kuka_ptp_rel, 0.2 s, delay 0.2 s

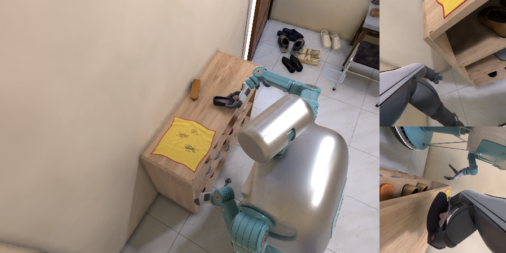R joints 10 57 6 82 124 -74 -162, 504 -409 670, 77 35 -53, -42 91 0, 48, tips 16 15 124, 21 78 125, 4 77 125. L joints 2 13 -40 125 -24 -91 58, 342 111 543, -19 -7 -98, -92 -33 20, 96, tips 15 12 123, 21 -106 124, 4 -106 125. Torso joints 113. Camera 169 425 1853, 32 -42 -85, -86 -51 -7

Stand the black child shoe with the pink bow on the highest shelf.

R: PTP_REL {A1 -9.50, A2 -0.95, A3 4.13, A4 10.62, A5 -1.24, A6 6.08, A7 2.56}
R: GRIP(32.8)
L: PTP_REL {A1 -0.02, A2 0.01, A3 0.01, A4 -0.17, A5 0.03, A6 0.14, A7 0.06}
